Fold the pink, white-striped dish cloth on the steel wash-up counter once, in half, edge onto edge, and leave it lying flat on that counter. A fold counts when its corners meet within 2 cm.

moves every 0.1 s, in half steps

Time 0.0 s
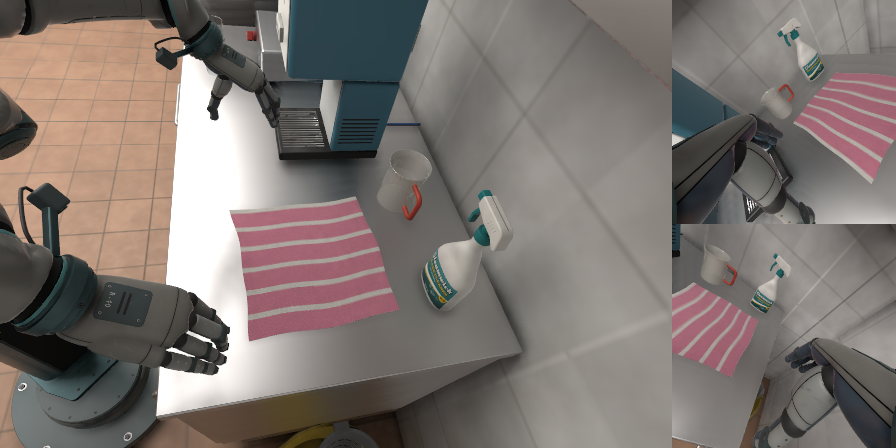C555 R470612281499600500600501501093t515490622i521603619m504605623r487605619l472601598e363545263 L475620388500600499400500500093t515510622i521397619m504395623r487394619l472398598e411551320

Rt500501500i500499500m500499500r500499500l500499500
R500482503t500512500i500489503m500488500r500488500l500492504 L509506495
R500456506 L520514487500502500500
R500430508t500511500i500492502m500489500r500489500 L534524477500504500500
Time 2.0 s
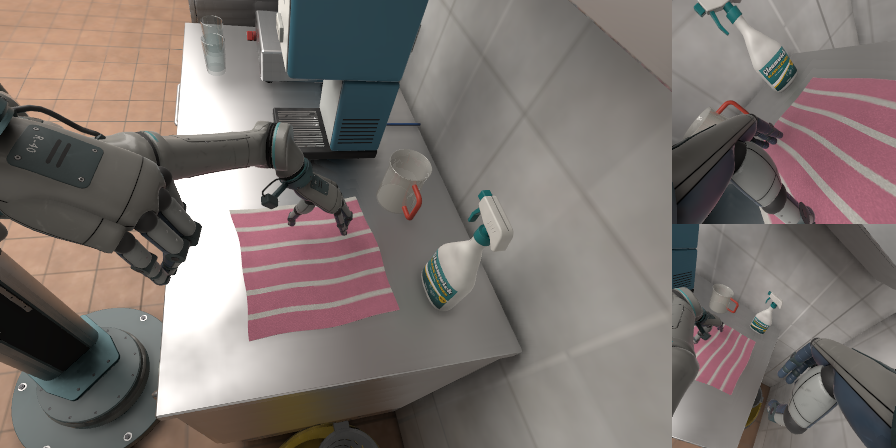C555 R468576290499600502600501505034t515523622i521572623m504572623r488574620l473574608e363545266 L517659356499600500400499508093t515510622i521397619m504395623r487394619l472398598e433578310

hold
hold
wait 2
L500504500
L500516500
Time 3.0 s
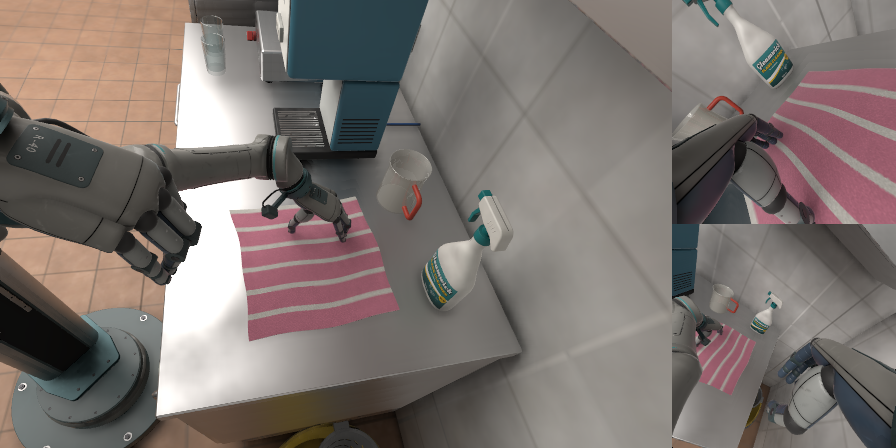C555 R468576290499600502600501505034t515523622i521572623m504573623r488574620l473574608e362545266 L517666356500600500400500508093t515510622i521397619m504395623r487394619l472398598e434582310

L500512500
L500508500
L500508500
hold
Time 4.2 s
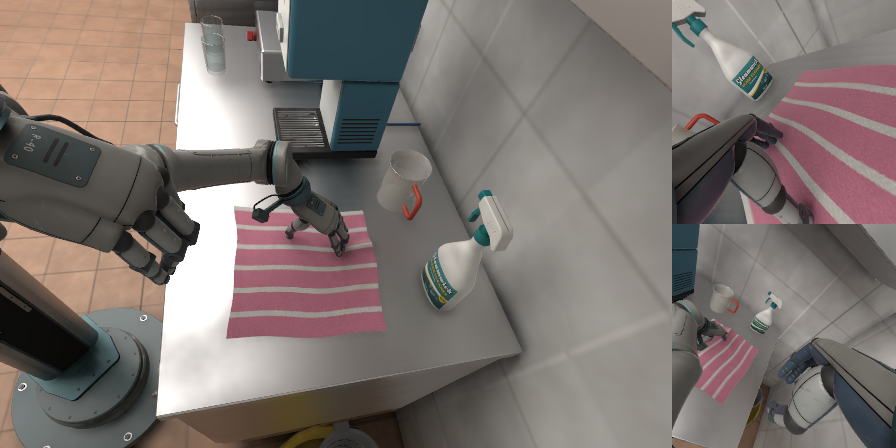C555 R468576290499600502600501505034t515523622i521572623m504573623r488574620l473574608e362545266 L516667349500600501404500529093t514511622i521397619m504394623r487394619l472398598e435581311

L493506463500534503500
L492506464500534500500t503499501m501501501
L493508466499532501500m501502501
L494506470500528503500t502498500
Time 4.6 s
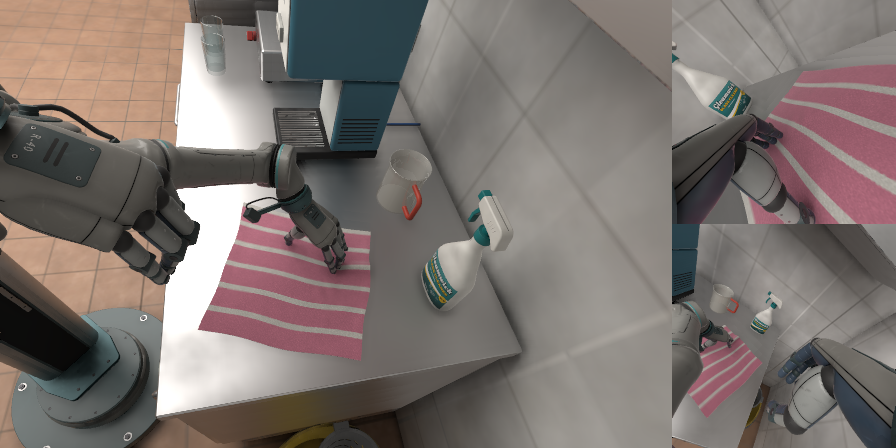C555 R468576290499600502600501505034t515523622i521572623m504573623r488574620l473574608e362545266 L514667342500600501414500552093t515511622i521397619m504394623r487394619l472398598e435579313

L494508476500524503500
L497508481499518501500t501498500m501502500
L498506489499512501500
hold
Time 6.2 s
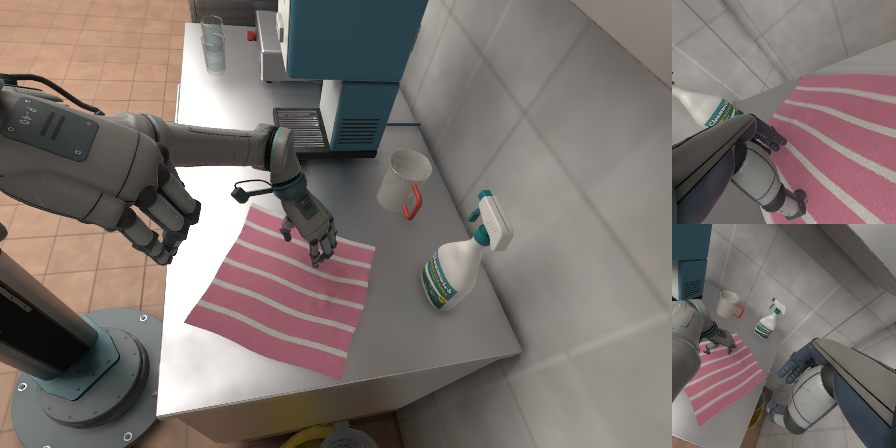C555 R468572293499600503599501510034t515523622i521572623m504573623r488574620l473574608e364546266 L507659343499600500423499563062t515490622i521414623m504414623r488413620l472409603e432571315

R499480525501488501500 L433490566t500494500i500510500m500512500r500511500l500505502
R502486528503488500500 L433498566498500504500t500496500i500508500m500510500r500511500l500506502
R500488524503488500500 L433502564497500506500t500496500i500505500m500505500r500505500l501508502
R499492523503488500500 L439506558t500495500i500504500m500503500r500504500l501509502
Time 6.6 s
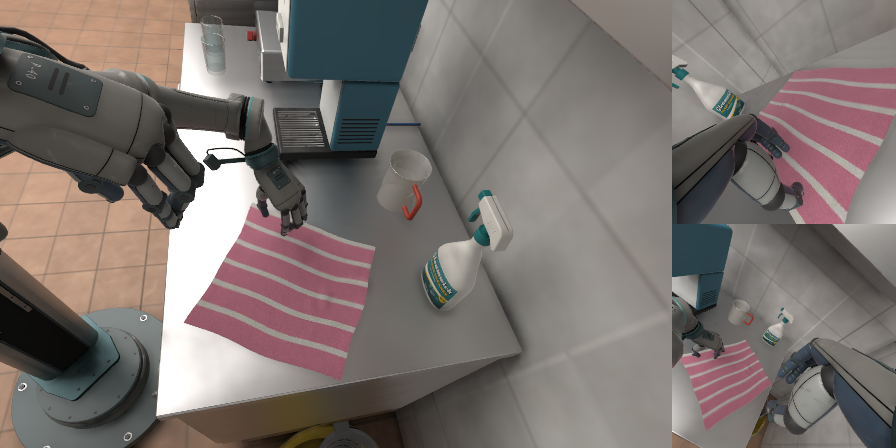C555 R468568299498600504598501519034t515523622i521572623m504573623r488573620l473574608e367548267 L492658357497600499423498564043t515484622i521426623m504426623r488425620l472416606e431564322

R499496520501490501500 L451508547498502504500t500499500l500509502
R499500514501494501500 L463508534t501492498i500509499m500505499
R501500507503496500500 L479504522500500503500t500499500i500501500m500501500
R500500503 L491502508t500497500i500501500m500501500
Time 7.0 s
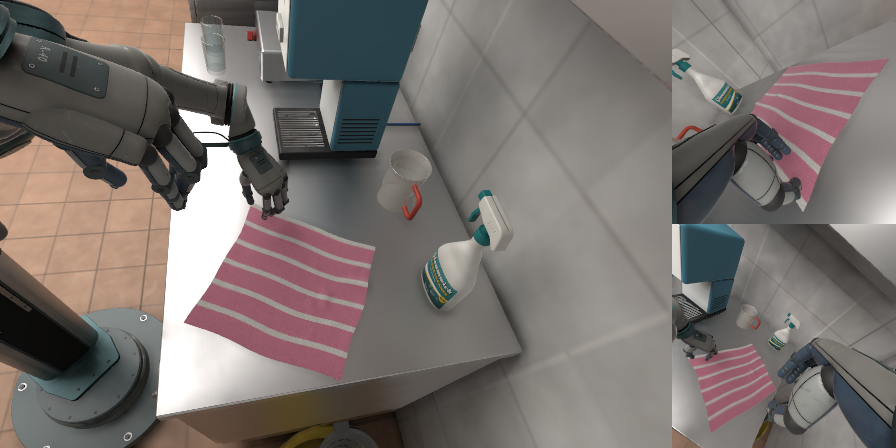C555 R468567302497600505597502525034t515523622i521572623m504573623r488573620l473574608e369549268 L484659365495600498423498564033t515478621i521431623m504429622r488427620l472424608e432561328

R500500500500500500500 Lt501488497i500504499m500503499
Lt500499500i500498500m500499500
hold
hold
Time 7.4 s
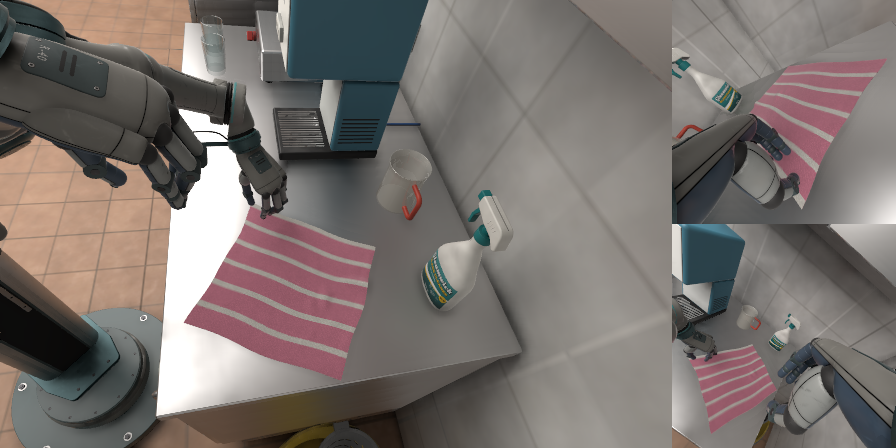C555 R468567302497600505597502525034t515523622i521572623m504573623r488573620l473574608e369549268 L484659365495600498423497564031t515475621i521430623m504429622r488427620l472425608e432561328

R499504499
R499506499e502506496
R501506499e503512497 L500498500
R501510499e503514500 Le494508497
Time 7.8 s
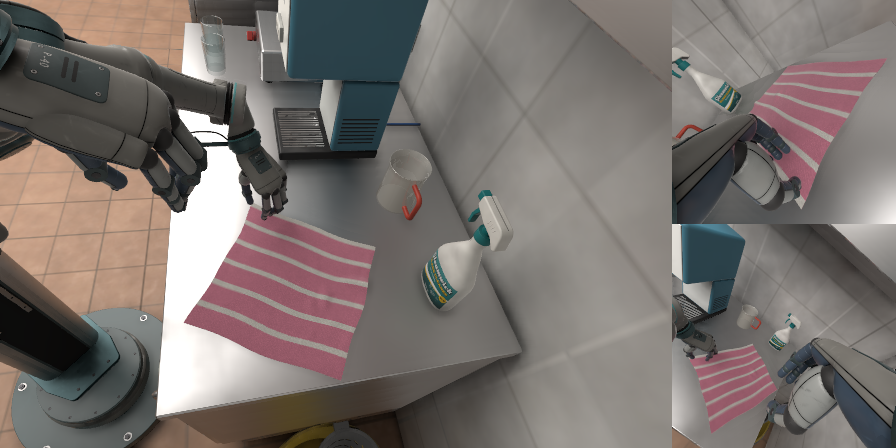C555 R468568302497600506597502525034t515523622i521572623m504573623r488573620l473574608e369550267 L483659365495600498423497564035t515477622i521428623m504428623r488427620l472425608e432562328

R500514500e500514500 Le493510495
R499518501e500518500 Le492512497
R500518500e500520500 Le490512498
R500520500e500522500 Le489512497
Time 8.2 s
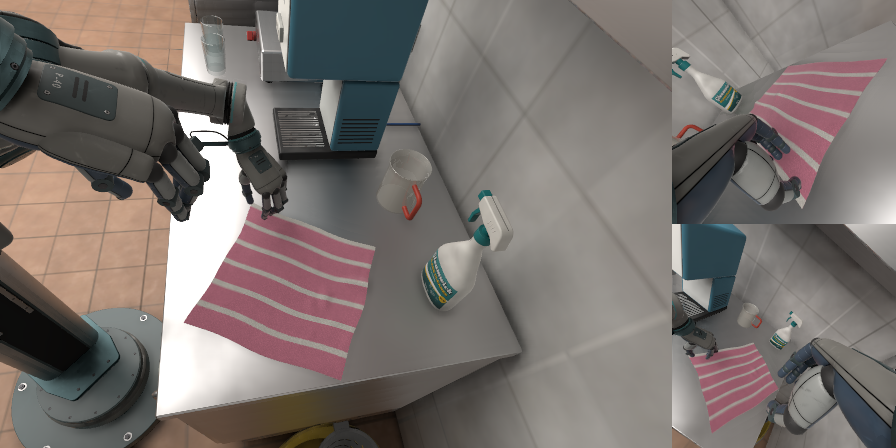C555 R468572302497600505597502525034t515523622i521572623m504573623r488573620l473574608e369554267 L484659365495600498423497564035t515477622i521428623m504428623r488427620l472425608e430564327

R500524500e500524500 Le489516497
R500526500e500526500 Le486518497
R500528500e500530500 Le486518497
R500530500e500532500 Le485520495
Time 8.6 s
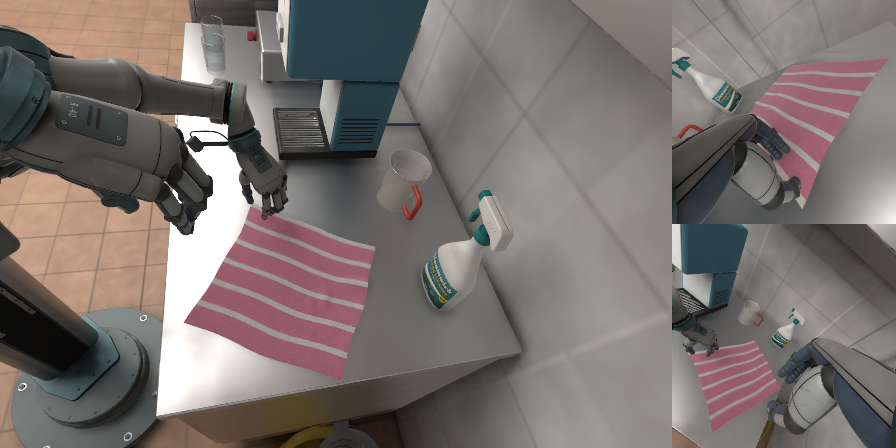C555 R468578302497600505597502525034t515523622i521572623m504573623r488573620l473574608e369560267 L484659365495600498423497564035t515477622i521428623m504428623r488427620l472425608e427568326

R500532500e500532500 Le485522495
R500536500e500536500 Le483524496
R500536500e500536500 Le483526496
R500536500e500538500 Le483528496
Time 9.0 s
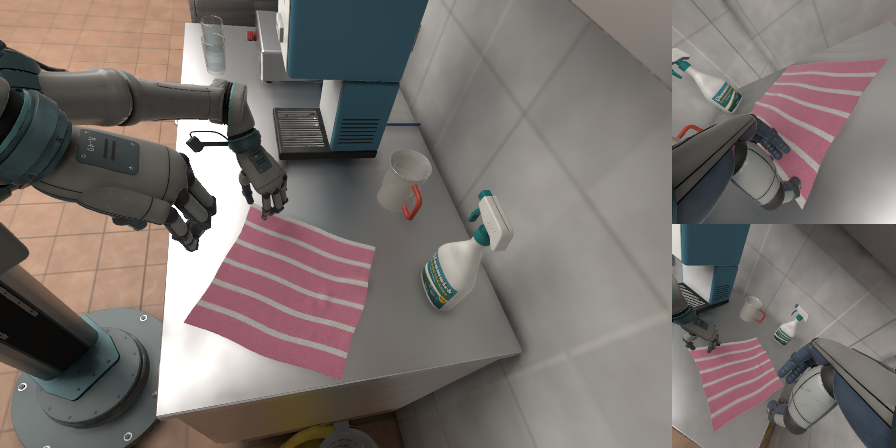C555 R468585302497600505597502525034t515523622i521572623m504573623r488573620l473574608e369567267 L484659365495600498423497564035t515477622i521428623m504428623r488427620l472425608e423573325

R500540500e500540500 L500498500e482530498
R500542500e500540500 Le482530498
R500542500e499538501 Le483530499
R500542500e497538500 Le483530499
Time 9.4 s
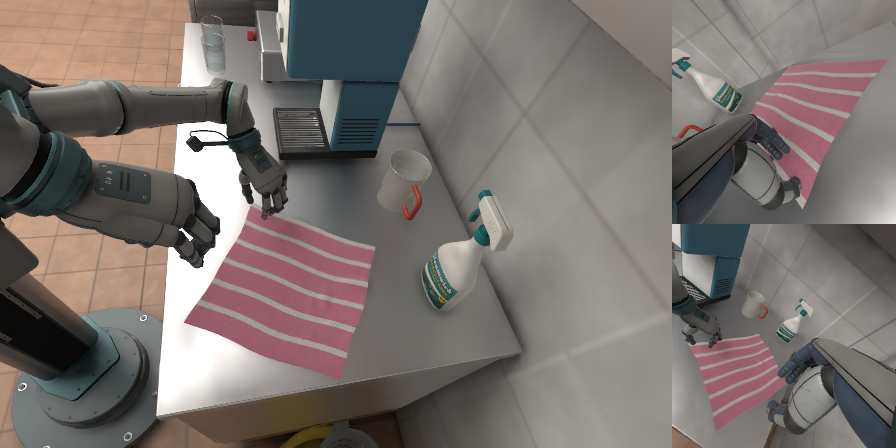C555 R468595302497600505597502525034t515523622i521572623m504573623r488573620l473574608e369576267 L484659365495600498423497564035t515477622i521428623m504428623r488427620l472425608e419579325

R500544500e499540499 Le485532498
R500544500e499540499 Le486532499
R500546500e499540499 Le484532501
R500544500e499540499 Le486532502
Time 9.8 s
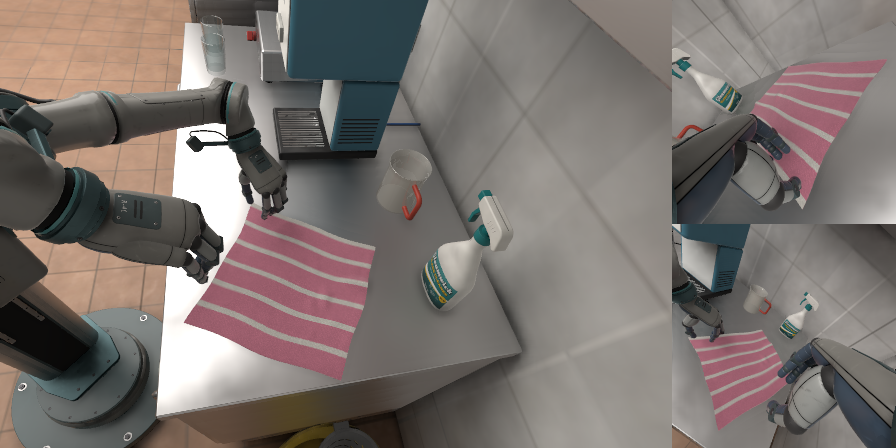C555 R468604302497600505597502525034t515523622i521572623m504573623r488573620l473574608e369585267 L484659365495600498423497564035t515477622i521428623m504428623r488427620l472425608e416586324

R500542500e499540499 Le486532502
R500542500e500540500 Le487534501
R500540500e500540500 Le489534502
R500540500e500540500 Le487532504
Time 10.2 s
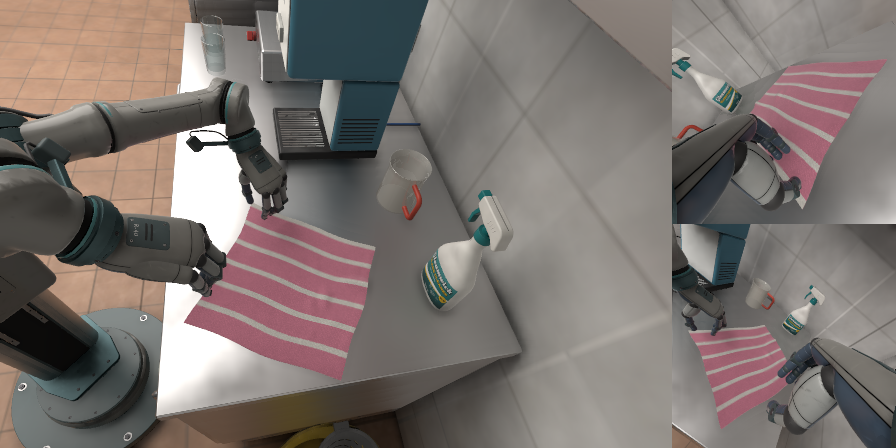C555 R468614302497600505597502525034t515523622i521572623m504573623r488573620l473574608e368593267 L484659365494600498423497564035t515477622i521428623m504428623r488427620l472425608e413594325

R500538500e500540500 Le488532505
R500540500e500540500 Le490534504
R500542500e500540500 Le490534504
R500540500e500540500 Le490534504
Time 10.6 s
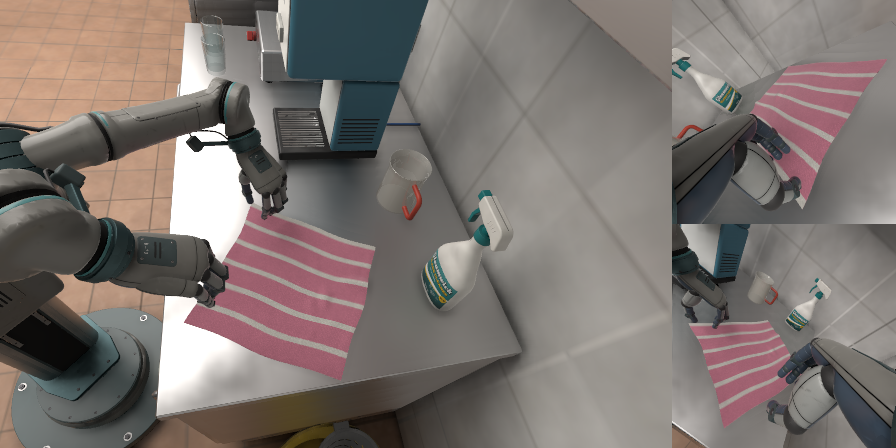C555 R468623302497600505597502525034t515523622i521572623m504573623r488573620l473574608e368602267 L484659365495600498423497564035t515477622i521428623m504428623r488427620l472425608e410601326

R500538500e500540500 Le491534505
R500542500e500540500 Le490534507
R500540500e500540500 Le491534508
R500538500e500540500 Le493534507
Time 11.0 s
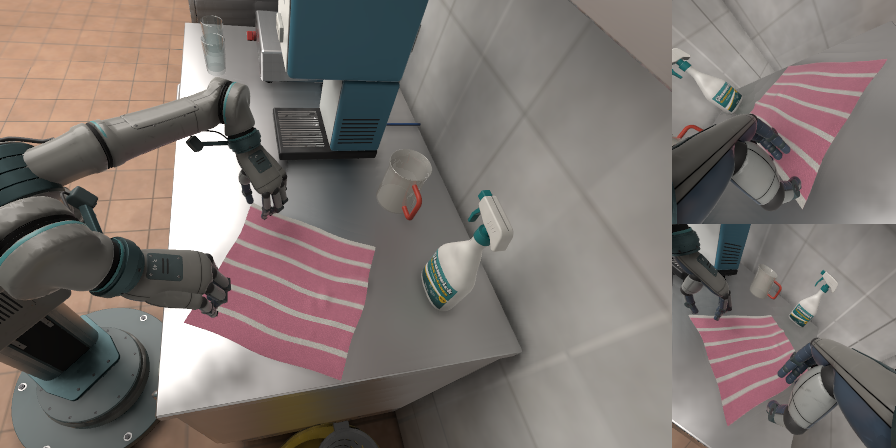C555 R468631302497600505597502525034t515523622i521572623m504573623r488573620l473574608e368611267 L484659365495600498423497564035t515477622i521428623m504428623r488427620l472425608e408608327

R500538500e501540501 L500502500e494534508
R500538500e501540501 Le494534508
R500536500e501540501 Le494534508
R500534500e501542501 Le495534510
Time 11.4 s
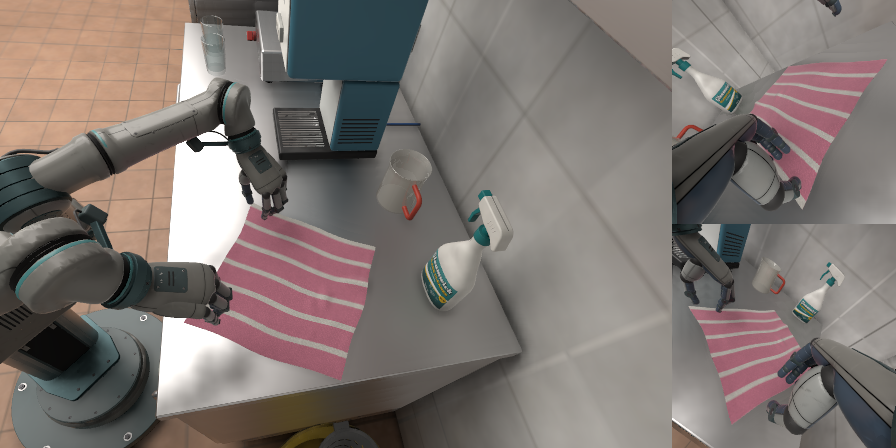C555 R468640302497600505597502525034t515523622i521572623m504573623r488573620l473574608e369620267 L484659365495600498424497564035t515477622i521428623m504428623r488427620l472425608e407616328

R500534500e504544502 Le495536510
R500530500e503540503 Le495532510
R500526500e501530501 Le497526508
R499524501e500524500 Le498522507
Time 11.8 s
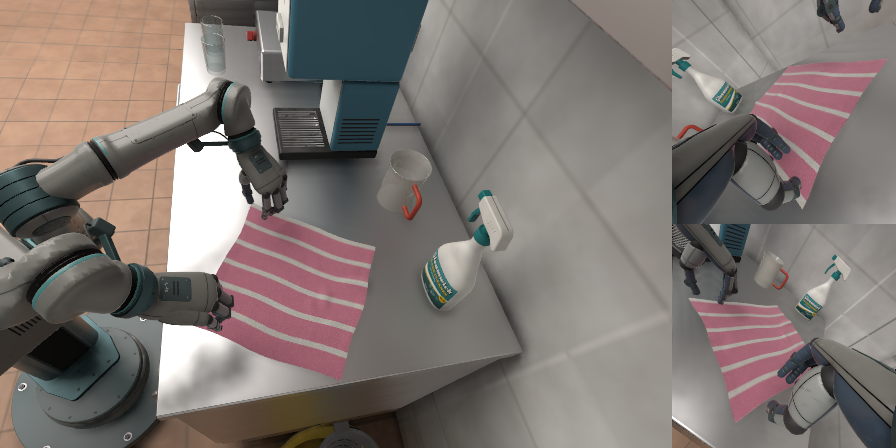C555 R468646302497600505597502525034t515523622i521572623m504573623r488573620l473574608e369628268 L484659365494600498423497564035t515477622i521428623m504428623r488427620l472425608e406623331

R500524500e500522500 L500502500e498520507
R500522500e500520500 Le498518507
R500520500e500518500 Le498516504
R500516500e500516500
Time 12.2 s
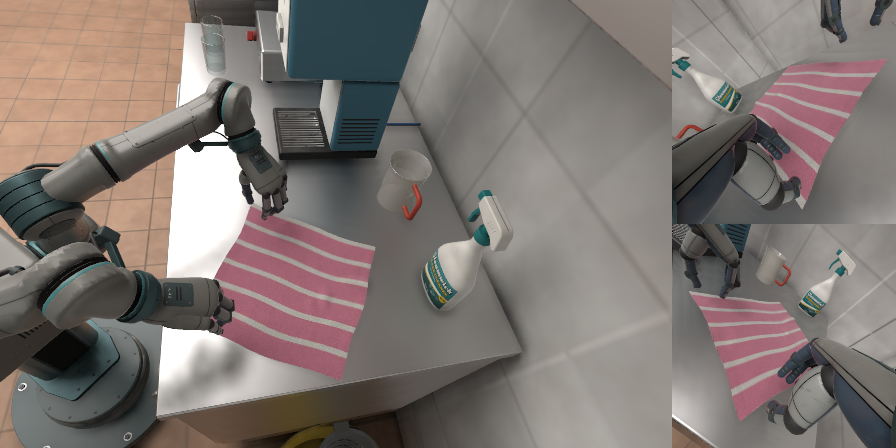C555 R468651302497600505597502525034t515523622i521572623m504573623r488573620l473574608e369633267 L484659365494600498423497564035t515477622i521428623m504428623r488427620l472425608e406627332

R500514500e500512500
R500510500e500510500 L500502500
R500508500e500508500
hold
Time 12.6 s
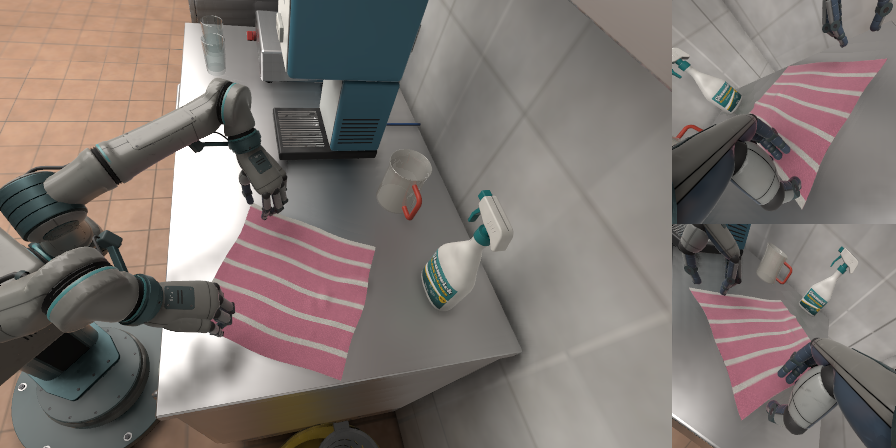C555 R468653302497600505597502525034t515523622i521572623m504573623r488573620l473574608e369635268 L484659365494600498424497564035t515477622i521428623m504428623r488427620l472425608e406629333

hold
hold
R500508506 L500502500
R498522518 L500506500499500499500
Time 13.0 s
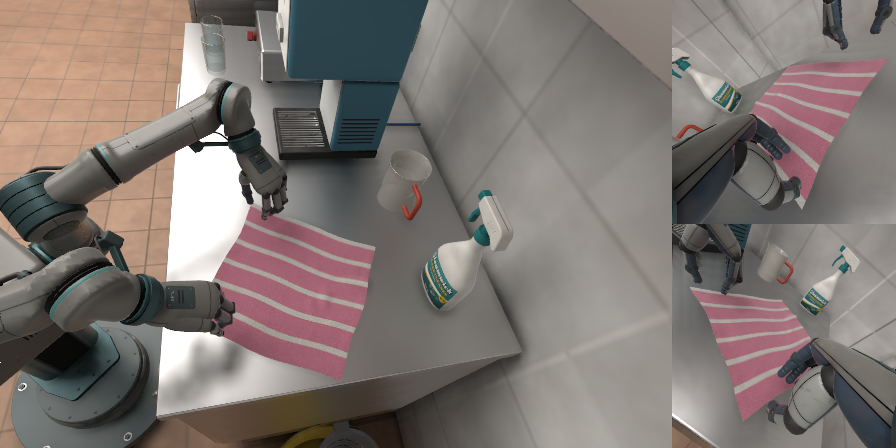C555 R468655303497600505597502525035t515523622i521572623m504573623r488573620l473574608e369635268 L484659365495600498423497564035t515477622i521428623m504428623r488427620l472425608e406629333

R496532528 L500512500
R494536532500502500500 L500516500
R496538528 L499518499
R498536518 L499520499
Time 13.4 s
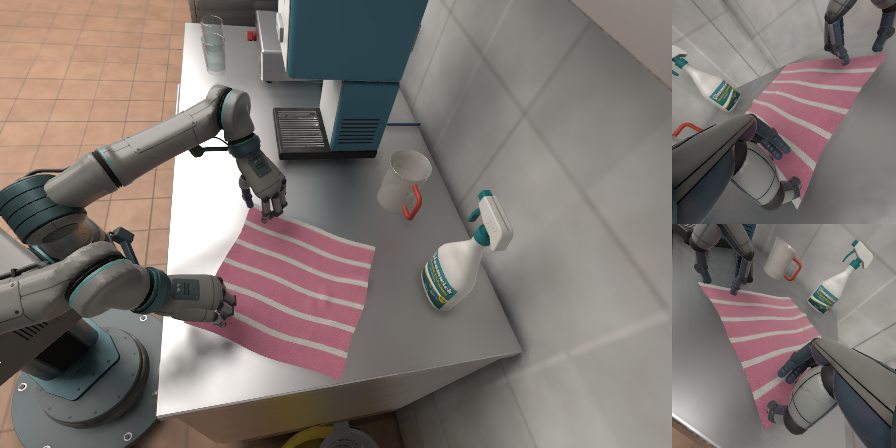C555 R467663310497600505597502524035t515523622i521572623m504573623r488573620l473574608e366634269 L483663365495600497423498564035t515477622i521428623m504428623r488427620l472425608e406629332

R500530508 L500520500
R500526503 L500520500
R500520503 L500518500
R500516500 L499514499
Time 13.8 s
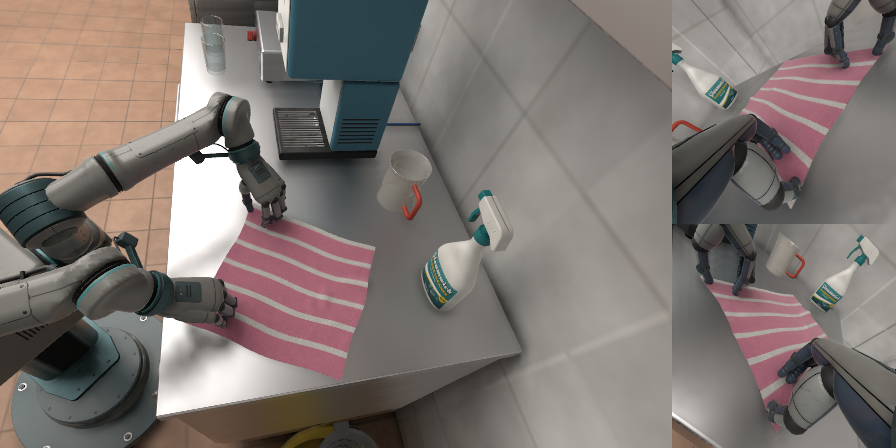C555 R467667310498600506597501524034t515523622i521572623m504572622r488573620l473574608e365633269 L483666365496600497423498564035t515477622i521428623m504428622r488427620l472425608e406630330

L500512500500500500500
R500512500 L503510500
R503510500 L503508500m500499501
Rm500500501
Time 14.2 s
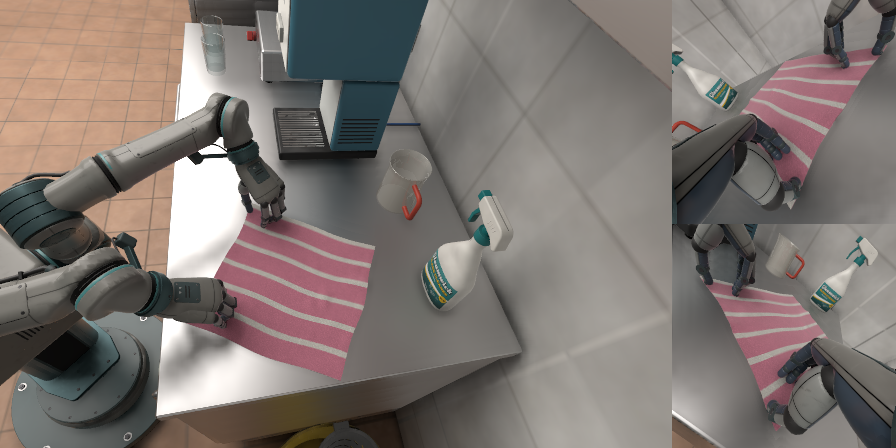C555 R466667310498600506597501524034t515523622i521572623m504572622r488573620l473574608e365633269 L483667365496600497423499564035t515478622i521428623m504429622r488427620l472425608e406630330

Lm500498501
Rt499499501 Lt500500501
R501510501 Lm500498502
Lm500497502
hold
Rm500501501 L503502500
L503498500e507504496
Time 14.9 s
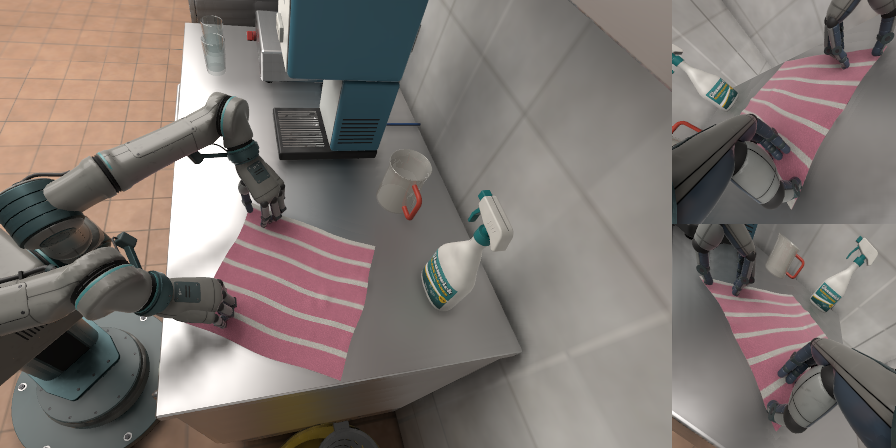C555 R466667310498600506597501524034t515523622i521572623m504572623r488573620l473574608e365633269 L483666365496600497423499564035t515478622i521428623m504427624r488427620l472425608e405630330

Rt499498500 L504500502m499497501e512506495
L506500500e513506494
L504502499m499499500e510506493
L503508500m500500499
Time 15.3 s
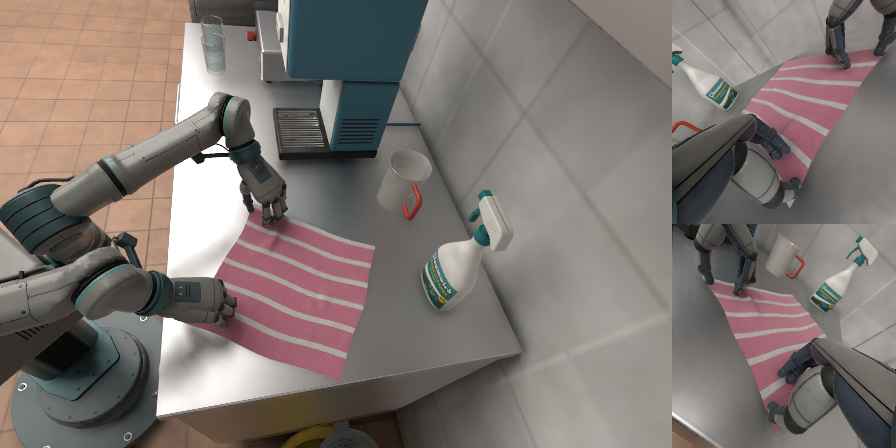C555 R467667310498600506597501524035t515522622i521572623m504572623r488573620l473574608e365633269 L484666365496600497423498564036t515478622i521428623m503426624r488427620l472425608e408631329

Rt500499500m499502501 L501510501m501501499
L501510501
Lt500500499
Rm500502501
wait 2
Rt501500500 L501500501
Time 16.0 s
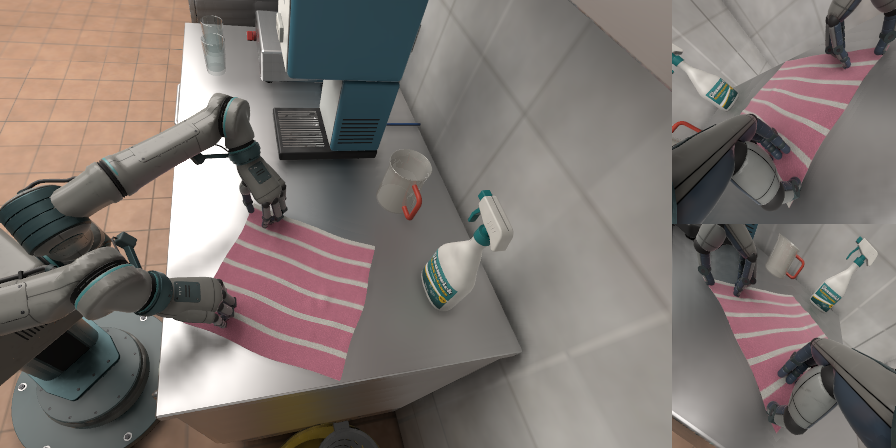C555 R466667310498600506597500524035t515522622i521572623m504572623r488573620l473574608e365633269 L484667365496600497423499564035t515478622i521428623m504427622r488427620l472425608e408632328

R501512499500500500500m500503501e499500490 L501492501
R501510499501500499500e498498486 L501490501499500499500
R500510500501500499500t500501500e499498487 L500490500
Re500500492 L501494499499500499500
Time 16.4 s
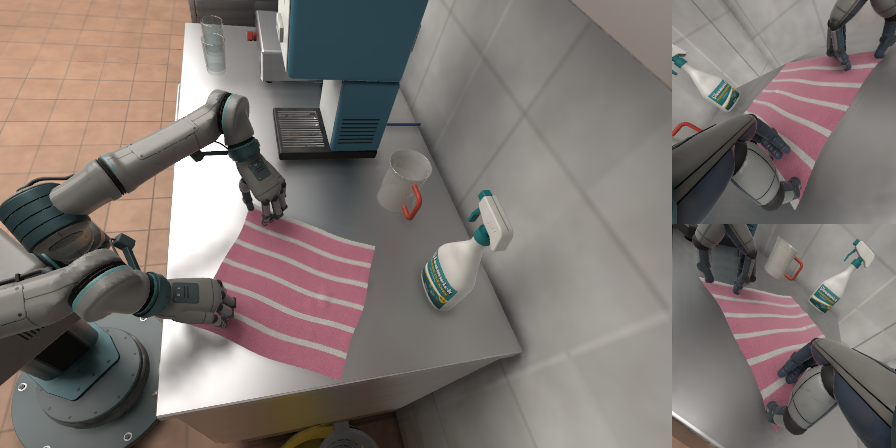C555 R466667310500600506597499524035t515522622i521572623m504573623r488573620l473574608e364632267 L484665365497600497423500564035t515478622i521428623m504427623r488427620l472425608e408631329

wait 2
Rm500502500
Rt499500501 L501502501
Rm501501500
hold
